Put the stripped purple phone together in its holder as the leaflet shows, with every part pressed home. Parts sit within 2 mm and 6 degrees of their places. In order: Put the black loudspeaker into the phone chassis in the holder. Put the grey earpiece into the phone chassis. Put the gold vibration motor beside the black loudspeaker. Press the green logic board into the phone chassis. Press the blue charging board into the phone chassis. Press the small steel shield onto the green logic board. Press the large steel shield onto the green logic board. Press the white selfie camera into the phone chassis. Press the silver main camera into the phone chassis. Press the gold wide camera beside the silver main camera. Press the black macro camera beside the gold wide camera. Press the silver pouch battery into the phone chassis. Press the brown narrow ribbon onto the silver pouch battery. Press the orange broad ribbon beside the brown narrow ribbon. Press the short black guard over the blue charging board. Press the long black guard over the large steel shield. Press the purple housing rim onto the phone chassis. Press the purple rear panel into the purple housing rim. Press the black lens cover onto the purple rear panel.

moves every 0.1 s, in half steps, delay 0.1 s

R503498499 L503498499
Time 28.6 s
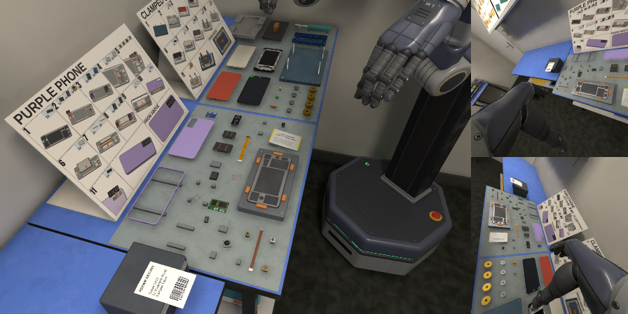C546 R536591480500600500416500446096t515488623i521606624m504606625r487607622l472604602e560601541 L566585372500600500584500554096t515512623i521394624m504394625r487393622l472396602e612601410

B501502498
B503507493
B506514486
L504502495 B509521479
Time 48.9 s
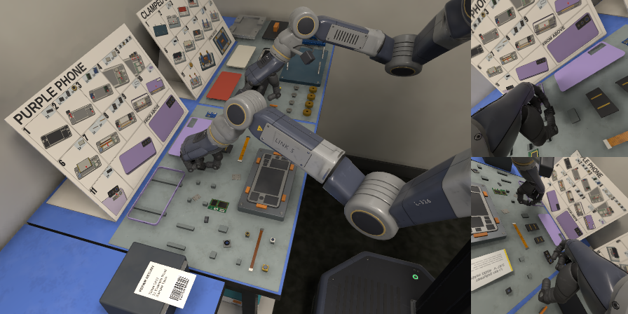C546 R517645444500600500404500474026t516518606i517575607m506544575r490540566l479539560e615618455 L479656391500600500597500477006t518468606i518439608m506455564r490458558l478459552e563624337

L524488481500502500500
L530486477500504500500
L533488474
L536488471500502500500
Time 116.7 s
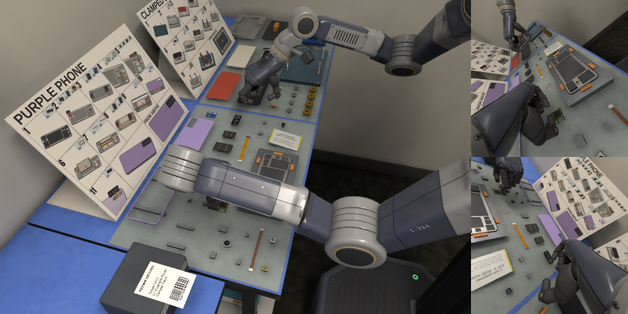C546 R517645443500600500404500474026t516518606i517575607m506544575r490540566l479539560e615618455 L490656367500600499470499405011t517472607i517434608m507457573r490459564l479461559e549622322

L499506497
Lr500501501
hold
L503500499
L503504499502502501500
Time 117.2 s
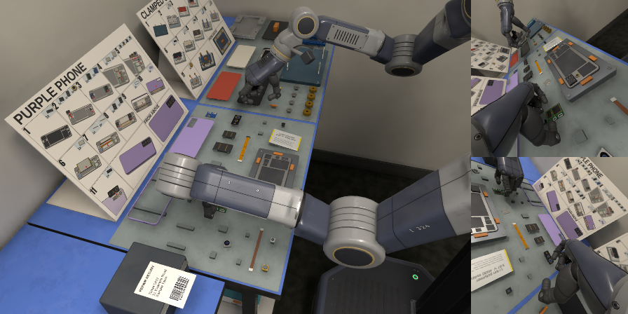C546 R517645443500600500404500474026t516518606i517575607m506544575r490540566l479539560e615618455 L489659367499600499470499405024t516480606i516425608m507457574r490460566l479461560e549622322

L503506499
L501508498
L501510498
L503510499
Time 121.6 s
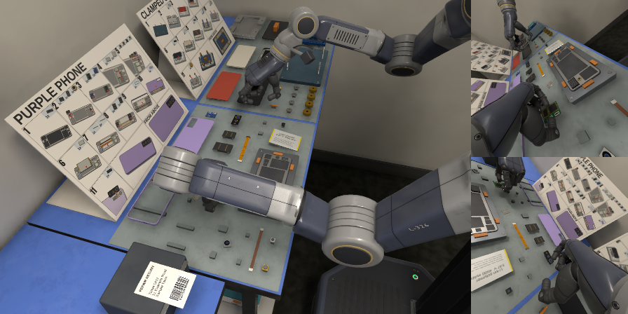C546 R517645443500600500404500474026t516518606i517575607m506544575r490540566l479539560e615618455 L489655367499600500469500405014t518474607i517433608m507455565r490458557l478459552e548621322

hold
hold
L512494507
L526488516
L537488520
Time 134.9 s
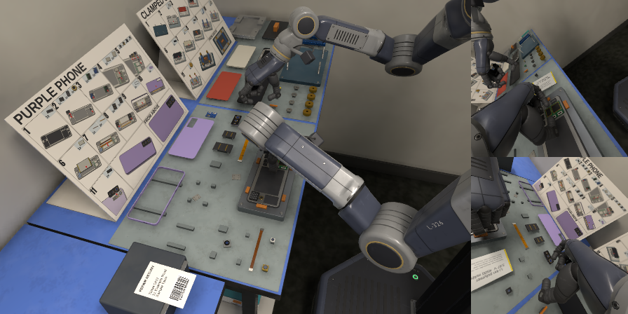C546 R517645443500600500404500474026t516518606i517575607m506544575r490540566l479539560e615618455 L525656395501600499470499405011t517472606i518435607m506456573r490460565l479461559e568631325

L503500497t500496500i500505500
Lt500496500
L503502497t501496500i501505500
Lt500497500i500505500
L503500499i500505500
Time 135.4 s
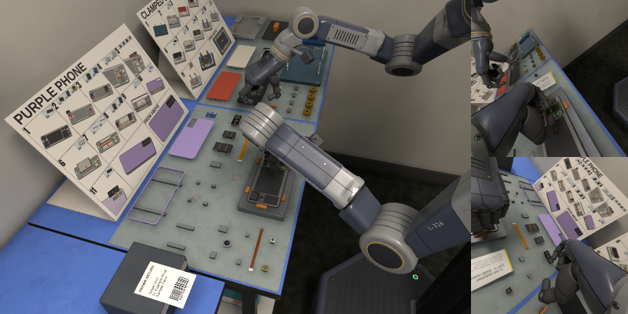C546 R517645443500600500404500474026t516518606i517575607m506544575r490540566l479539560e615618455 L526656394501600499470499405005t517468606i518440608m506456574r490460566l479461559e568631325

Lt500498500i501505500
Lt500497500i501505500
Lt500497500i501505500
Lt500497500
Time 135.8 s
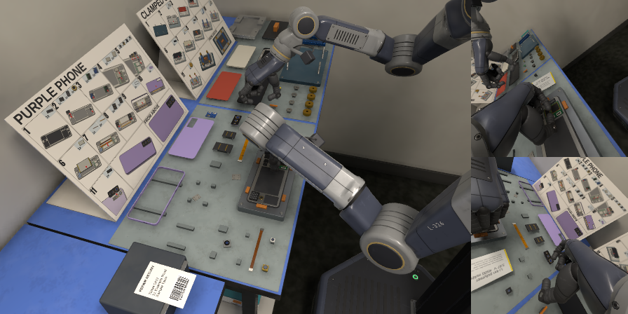C546 R517645443500600500404500474026t516518606i517575607m506544575r490540566l479539560e615618455 L526656395501600499470499405000t517465606i519445608m506456574r490460566l479461559e569631325

Lt500497500
Lt500497500
L501502498t500496500
L501506498t500495500
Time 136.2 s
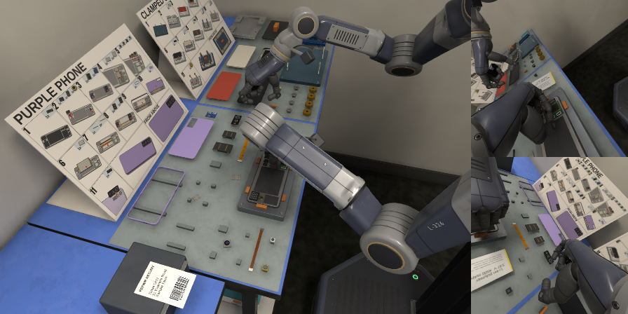C546 R517645443500600500404500474026t516518606i517575607m506544575r490540566l479539560e615618455 L526656394501600499470499405000t517462607i519449608m506456574r490460566l479461559e569631325

L501510496t500500499i500501499
L501510496t500498498i500504498m500500499r500500499l500500499
L501512496t501497497i501505497m500500497r500500497l500500497
Lt501496498l501500497
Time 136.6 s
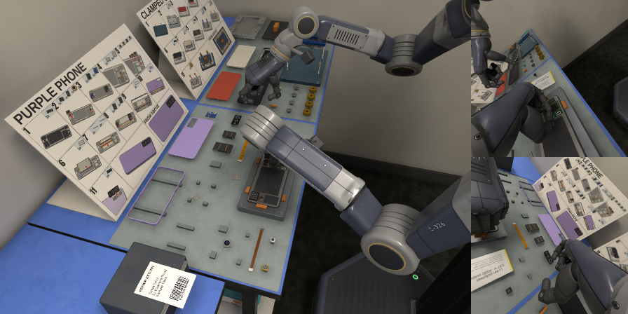C546 R517645443500600500404500474026t516518606i517575607m506544575r490540566l479539560e615618455 L526657395500600500470500405000t517461606i519449607m506456574r490460566l479461559e569631324

L500510496m500500497r500500497
L502512494i500503499m500500497r500500497l501499498
Lm500500497l500500498
Lm500500497r500500497l500500498
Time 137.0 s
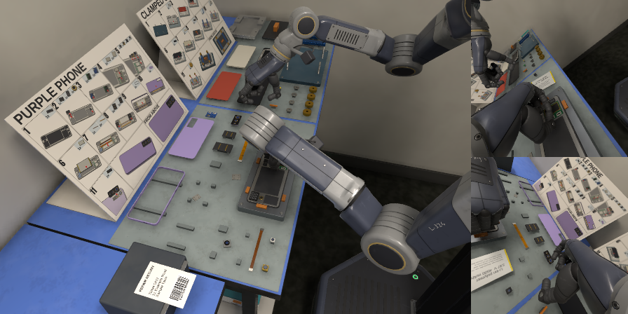C546 R517645443500600500404500474026t516518606i517575607m506544575r490540566l479539560e615618455 L526658395500600500470500405000t518460605i520450606m506456570r490460562l479460556e569631324

Lm500500497l500500498
Lm500500497r500499498
Ll500499499
Lm500499498r500499499l500499499
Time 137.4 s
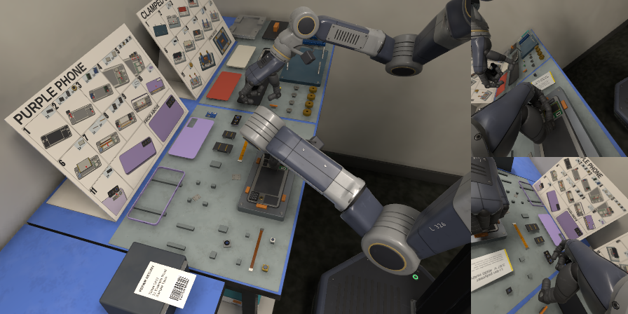C546 R518645443500600500404500474026t516518606i517575607m506544575r490540566l479539560e615618455 L526658395501600500470500405000t517460605i520450606m507456566r490459559l479460553e569631324

Lr500499499
R496498499500502500500 L500506494
R489500500500506500500 L502494494r499499499
R482500502500510500500 L500484494499498502500
R478498502502512501500 L498478493499494502500
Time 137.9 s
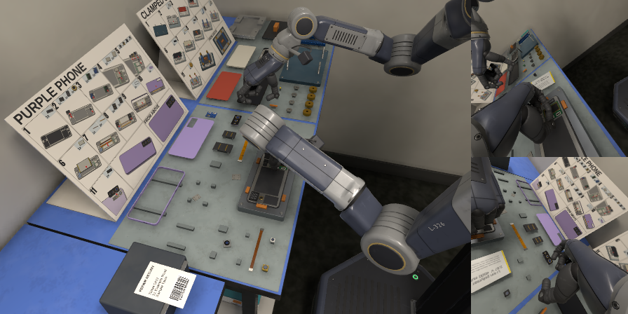C546 R516645444501600499403500477026t516518606i517575607m506544575r490540566l479539560e614618455 L526657394501600499470500405000t517460606i519450607m507455564r490458558l479459552e569631324

R475498504502512501500 L496474488500490500500
R475500504500514500500 L490466481500488500500
R475504506500514500500 L479464471500484500500
R470504506501514503500 L463468461502480501500
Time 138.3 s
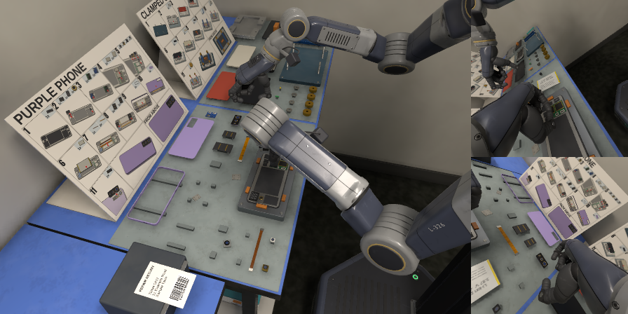C546 R510645445501600500401501487026t516518606i517575607m506544575r490540566l479539560e610616455 L524650392500600499478499403000t517460606i519450607m507455564r490458557l478459552e568631324

R470504506501516503500 L455476449502478501500m500500501
R470504506500516500500 L451484441502474501500t500499500i500499500m500500502r500501503l501501502
R468506505500516500500 L451490437500472500500t500503501i499494501m500501507r500502507l501502506
R466506505502518501500 L453494438499474502500t500504501i499493501m500501509r500501505l500501504
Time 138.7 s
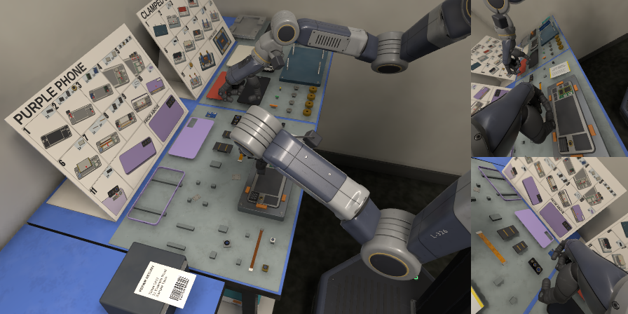C546 R503647447500600499400500498026t516518606i517575607m506544575r490540566l479539560e604615454 L513646380500600501497501400000t517461606i519448607m507455566r490459559l479460553e567631322

R466508506502518501500 L453496436499472502500t500505500i499492500
R465508508499516502500 L454498434500470500500t500504500r500500502l500500502
R464510510499516502500e468486499 L457498433500470500500t500504500i499495500
R465512508502518501500 L457498433500472500500t500503500r500500502
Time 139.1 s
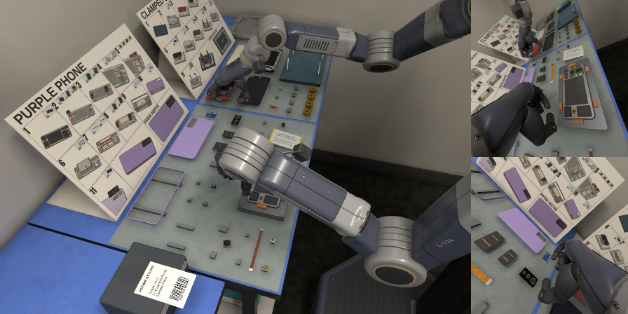C546 R495649449500600499401500511026t516518606i517575607m506544575r490540566l479539560e598614453 L503645366499600501519501402002t517466606i518440607m507456574r490460564l479461558e567632319

R467512509502518501500 L458500433500472500500t500504500i499497500r500500502l500500501
R469512508500516500500 L460500436500472500500i500498500
R474512507500514500500 L461500439498472499500t500504500i500496500
R477514504502510501500 L460498441497472501500
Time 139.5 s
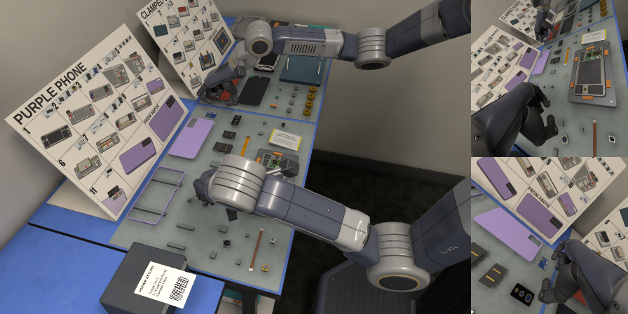C546 R487652451501600499403501524026t516518606i517575607m506544575r490540566l479539560e591611452 L493645352500600500539501408008t517470606i518436608m507456574r490460566l478461559e566632316

R482516504501508503500 L463498444499474502500t500504500i499496500
R486516503501506503500 L470498448500476500500
R490516503500504500500t500501500 L473496452500478500500
R493518502500502500500 L475496457499480502500
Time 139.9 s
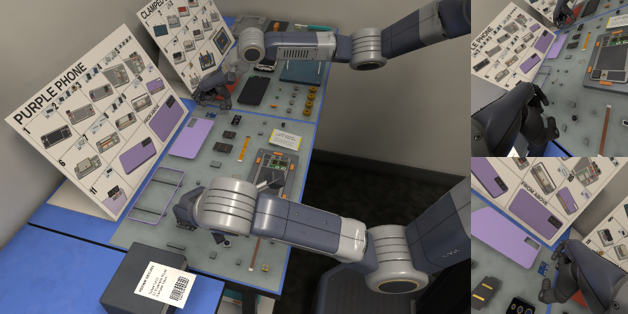C546 R483656452500600500404500530026t516518606i517575607m506544575r490540566l479539560e587610450 L486645340500600500557500418014t517474606i517432608m507456574r490460566l478461559e564632315

R496514500 L483498470499486502500
R500506500 L495500485
L501500496500498500500
hold
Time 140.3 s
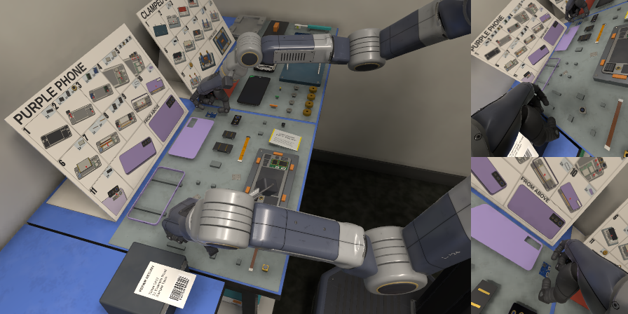C546 R482658452500600500405500530026t516519606i517575607m506544575r490540566l479539560e586610449 L482645334499600500563500423015t517474606i517432608m507456574r490460566l478461559e563631314

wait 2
R503500499
R501504498
R500508500500502500500
R500512500
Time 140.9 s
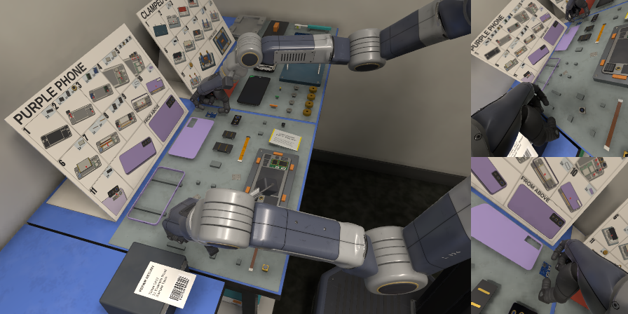C546 R482659452500600500405500530026t516519606i517575607m506544575r490540566l479539560e586610449 L483645334499600500564500423015t517474606i517432608m507456574r490460566l478461559e563631314

R500512500
R502512501
R502510501
R500506500
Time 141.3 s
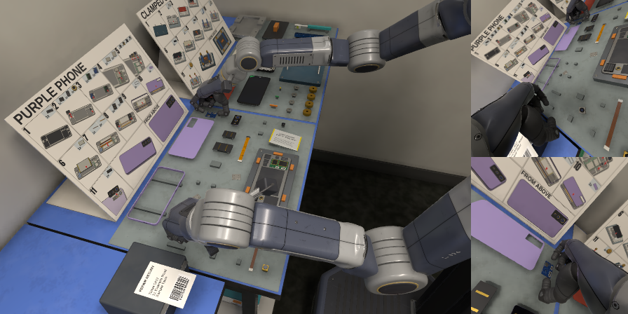C546 R481662453500600500405500531026t516519606i517575607m506544575r490540566l479539560e585610448 L483645334499600500564500423015t517474606i517432608m507456574r490460566l478461559e563631314

hold
R503502499
hold
Ri499500501
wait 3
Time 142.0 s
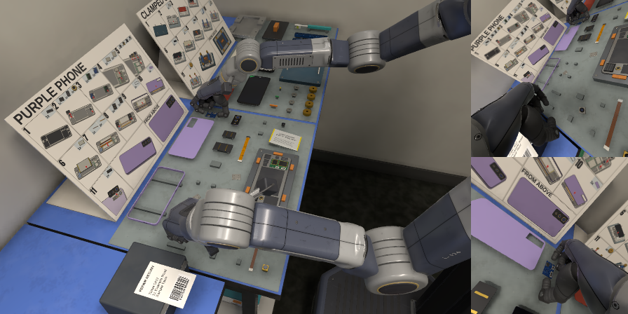C546 R481663453500600500405500531025t516519606i516575607m506544575r490540566l479539560e585611448 L483645334499600500564500423015t517474606i517432608m507456574r490460566l478461559e563631314

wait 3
Rt500504500i500495501
hold
Ri501495500
Ri501495500
Ri501495500
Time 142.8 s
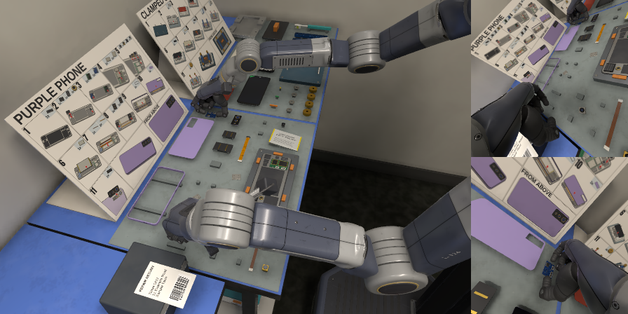C546 R481663453500600500405500531019t516523606i517570607m506544575r490540566l479539560e585611448 L483645334499600500564500423015t517474606i517432608m507456574r490460566l478461559e563631314

Rt501503500
Rt501503500i500496500
Rt501504500i500496501
Rt500501500i500498500m500500499r500500499
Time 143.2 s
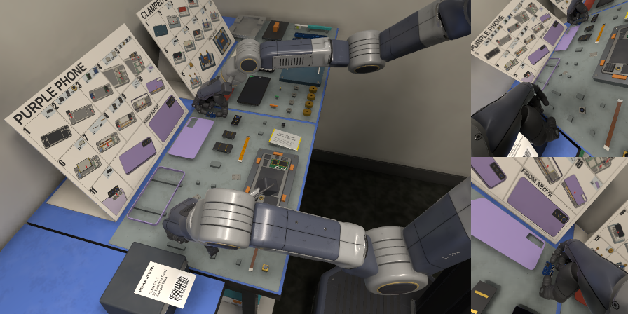C546 R481663453500600500405500531015t517525607i518566608m506544575r490540566l479539560e585611448 L483645334499600500564500423015t517474606i517432608m507456574r490460566l478461559e563631314

Rt500503498i501497498m500500497r500500497l500500498
Rl500500497
Rt500505498i501495498m500500497r500500497
Rt500504499m500500497r500500497l501500497
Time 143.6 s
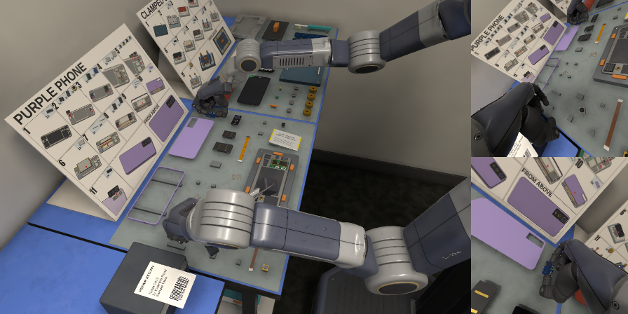C546 R481663453500600500405500531015t517525606i518567607m506544572r490540564l479539557e585611448 L483645334499600500564500423015t517474606i517432608m507456574r490460566l478461559e563631314

R502496501
R502490501m500500497r500500497l501501498
R502482501m500500497r500500497l500501498
R503478499
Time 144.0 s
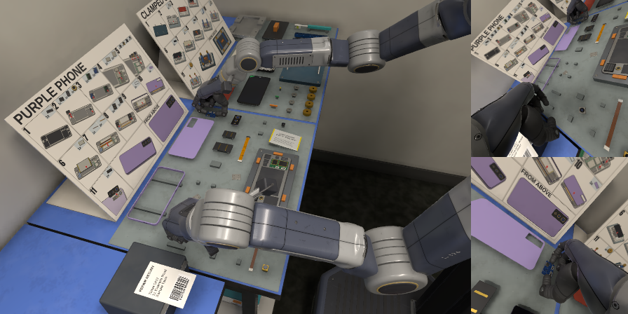C546 R481662453500600500405500531015t517525607i518566608m506544568r490540561l479540555e585610448 L482645334499600500564500423015t517474606i517432608m507456574r490460566l478461559e563631314

R503478499t499504498m500500497r500501498l500501498
R502480501
R500484500
Rm500501499r499501499
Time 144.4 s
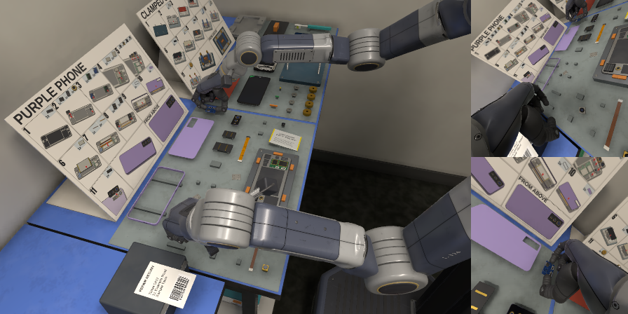C546 R481658453500600500405500531015t517526607i518566608m506544565r490541558l479541553e585610449 L483645334499600500564500423015t517474606i517432608m507456574r490460566l478461559e563631314

R501496498
hold
hold
R508486484
R516476469
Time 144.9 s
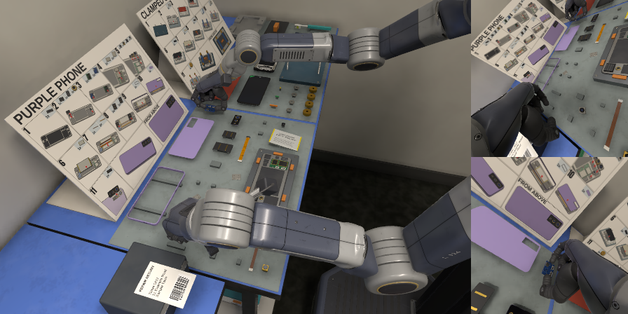C546 R481657453500600500405500531015t517526607i518566608m506545564r490541558l479541552e585609449 L483645334499600500564500423015t517474606i517432608m507456574r490460566l478461559e563631314

R519472460
R519476454
R522484451
R526492446
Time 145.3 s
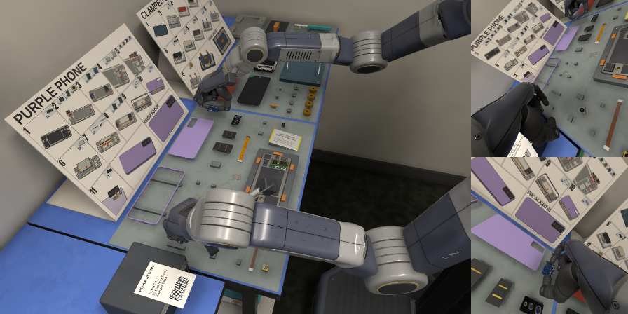C546 R485652445500600500405500531015t517526607i518566608m506545564r490541558l479541552e587612448 L483645334499600500564500423015t517474606i517432608m507456574r490460566l478461559e563631314

R529496438e510514491
R529496434
R529500432502500501500
R533502429
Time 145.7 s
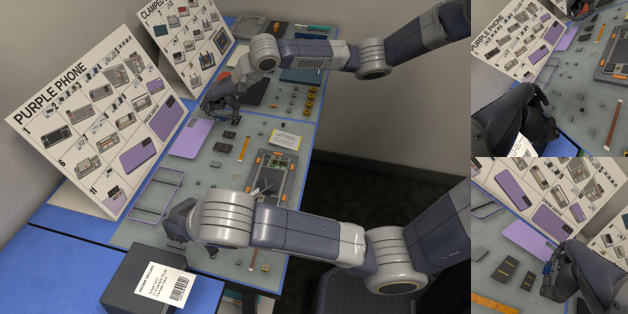C546 R490651432500600500405500531015t517526607i518566608m506545564r490541558l479541552e590615446 L483645334499600500564500423015t517474606i517432608m507456574r490460566l478461559e563631314

R533500427499498502500
R534498425499498502500
R535498421501498503500e502512482
R534498421
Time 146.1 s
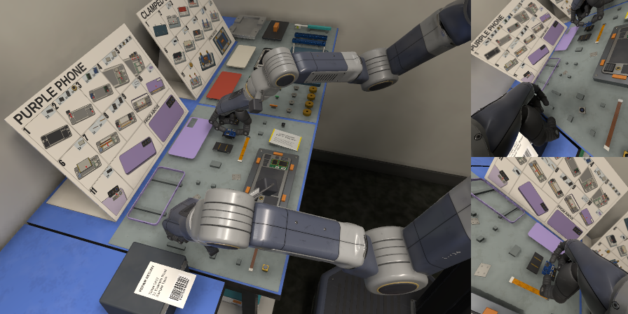C546 R497651416498600501405498530015t517526607i518566608m506545564r490541558l479541552e593620441 L483645334499600500564500423015t517474606i517432608m507456574r490460566l478461559e563631314

R533498423
R534498421502498501500
R533498423501498503500
R533500427
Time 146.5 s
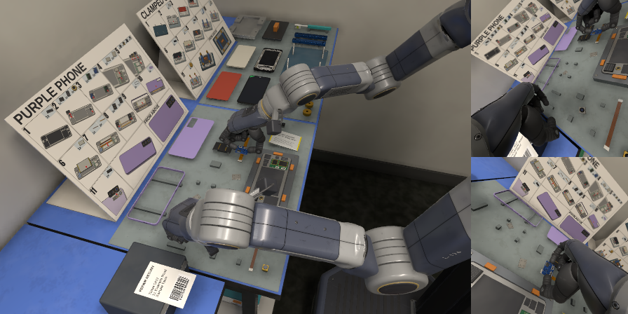C546 R505650399497600502404496529015t517526607i518566608m506545564r490541558l479541552e592623436 L482645334499600500564500423015t517474606i517432608m507456574r490460566l478461559e563631314

R534500431
R533500433e484502479
R530500436
R528502442
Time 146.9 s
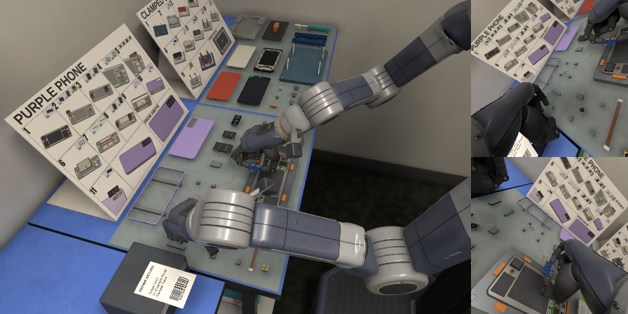C546 R512651383496600502404495529015t517526607i518566608m506545564r490541558l479541552e590625430 L483645334499600500564500423015t517474606i517432608m507456574r490460566l478461559e563631314

R526510448
R524518453
R520522458
R518518464
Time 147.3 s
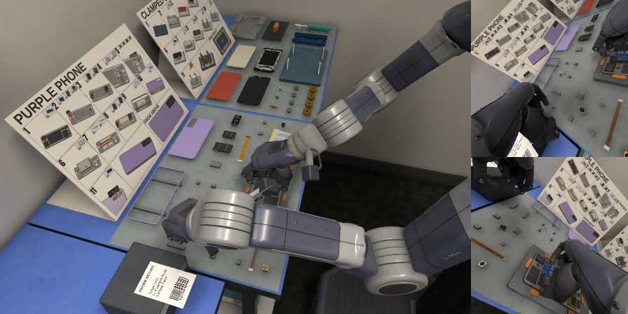C546 R517653371496600502404496529015t517526607i518566608m506545564r490541558l479541552e588626425 L482645334499600500564500423015t517474606i517432608m507456574r490460566l478461559e563631314

R510510480
hold
R502500501499500502500 L502498501
hold
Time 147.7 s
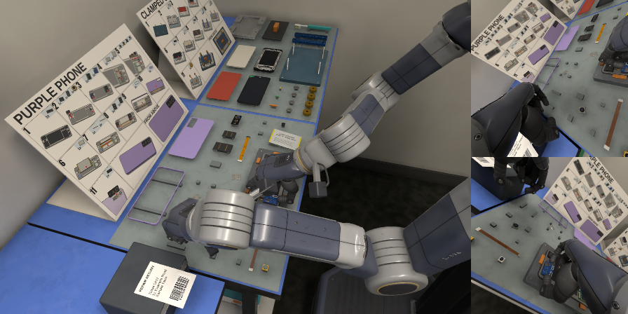C546 R519656366496600502404496529015t517526607i518566608m506545564r490541558l479541552e588626422 L482645334499600500564500423015t517474606i517432608m507456574r490460566l478461559e563631314

hold
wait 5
R501500503
R501502503
R502504501
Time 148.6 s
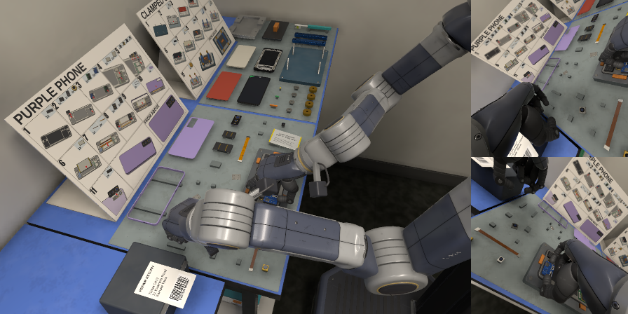C546 R519656366495600501404495529015t517526607i518566608m506545564r490541558l479541552e588626422 L482645334499600500564500423015t517474606i517432608m507456574r490460566l478461559e563631314

R502504501
R502504501
R502504501
R502504501
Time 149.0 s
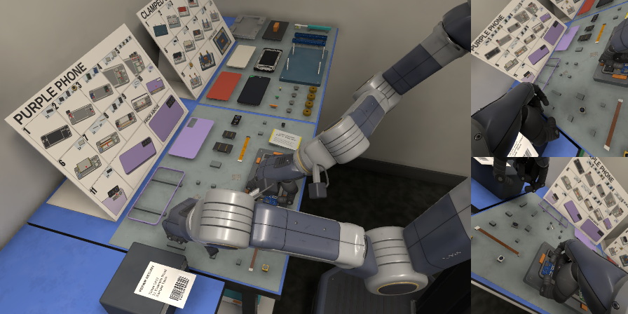C546 R519657366495600502404495529015t517526607i518566608m506545564r490541558l479541552e589627422 L482645334499600500564500423015t517474606i517432608m507456574r490460566l478461559e563631314

hold
R502502501
hold
R502500501
hold
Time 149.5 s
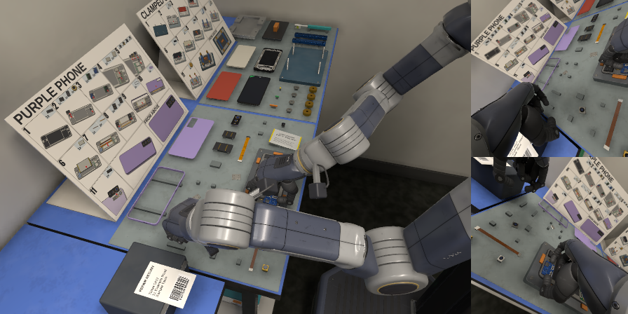C546 R519657366495600501404495529015t517526607i518566608m506545564r490541558l479541552e589627422 L482645334499600500564500423015t517474606i517432608m507456574r490460566l478461559e563631314

hold
hold
hold
hold
Rt499502499i500497499
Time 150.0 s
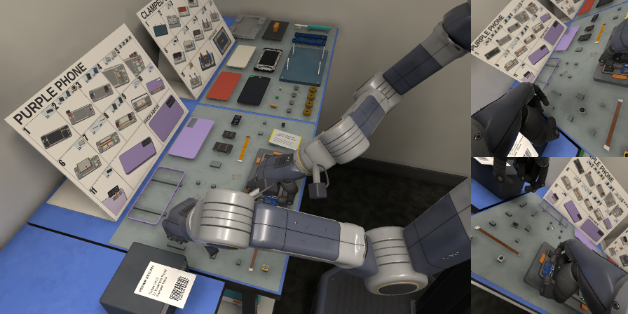C546 R519657366495600502404495529015t517526607i518566608m506545564r490541558l479541552e589627422 L482645334499600500564500423015t517474606i517432608m507456574r490460566l478461559e563631314

Rt500501500i500499500
Rt500498500i500502500
Rt500497500i500503500
Rt500495501i500505500
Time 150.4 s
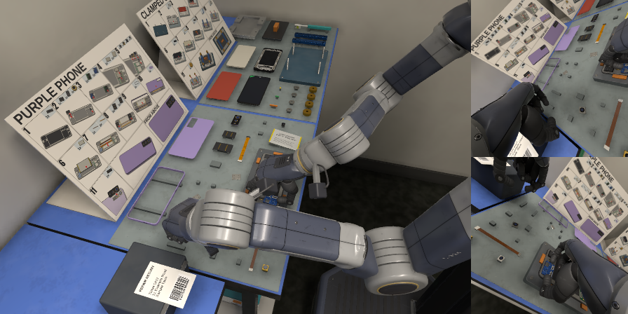C546 R519657366495600502404495529016t517525607i518567608m506545564r490541558l479541552e589627422 L482645334499600500564500423015t517474606i517432608m507456574r490460566l478461559e563631314

Rt499496500
Rt499496500i499504500
hold
Rt500498500
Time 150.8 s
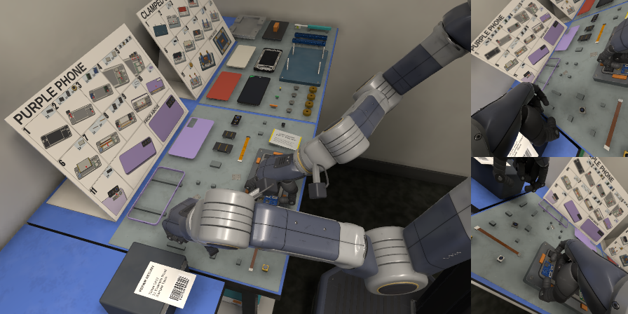C546 R519657367495600502404495529023t516520607i517571607m506545564r490541558l479541552e589627422 L482645334499600500564500423015t517474606i517432608m507456574r490460566l478461559e563631314

R502498501t500498500i500502501
R502496501t500499500
R501494503t500501500
R501492503t500502500
